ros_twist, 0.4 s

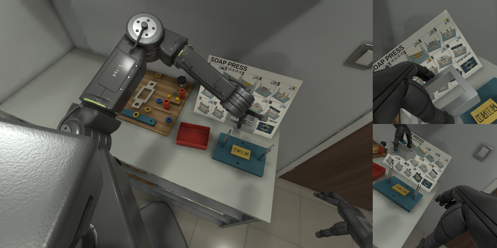R 543 -189 250, -10 26 -96, 72 68 12, 81, tips 13 -10 103, 18 89 104, 3 90 105, -11 90 102, -24 88 86. L 564 163 236, 10 -14 -99, -80 -59 0, 68, tips 13 0 105, 19 -81 106, 4 -81 105, -9 -36 47, -18 -35 43. Base. Camera 187 -57 753, 29 47 -83, 88 -47 4

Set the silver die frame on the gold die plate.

right_twist: {linear: {x: 0.000, y: 0.000, z: 0.000}, angular: {x: 0.00, y: 0.00, z: 0.00}}
right_gripper: {position: 0.081}
right_thumb: {thumb_x: 0.000, thumb_y: 0.000, thumb_z: 0.000}
right_index: {index_x: 0.000, index_y: 0.000, index_z: 0.000}
right_middle: {middle_x: 0.000, middle_y: 0.000, middle_z: 0.000}
right_ring: {ring_x: 0.000, ring_y: 0.000, ring_z: 0.000}
right_little: {little_x: 0.000, little_y: 0.000, little_z: 0.000}
left_twist: {linear: {x: 0.021, y: -0.053, z: -0.058}, angular: {x: -0.01, y: 0.01, z: 0.04}}
left_gripper: {position: 0.053}
left_thumb: {thumb_x: 0.000, thumb_y: 0.000, thumb_z: 0.000}
left_index: {index_x: 0.000, index_y: 0.000, index_z: 0.000}
left_middle: {middle_x: 0.000, middle_y: 0.000, middle_z: 0.000}
left_ring: {ring_x: 0.000, ring_y: 0.000, ring_z: 0.000}
left_little: {little_x: 0.000, little_y: 0.000, little_z: 0.000}
cmd_vel: {linear: {x: 0.000, y: 0.000}, angular: {z: 0.000}}
